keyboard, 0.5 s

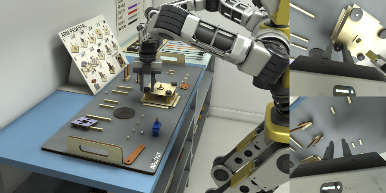R 37 485 1404, 0 100 0, 55 0 83, 25. L 14 510 1113, 0 100 0, 100 0 -9, 31. Base. Camera 588, 0 44 90, 100 -1 0

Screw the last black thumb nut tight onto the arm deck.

L> e56 x17
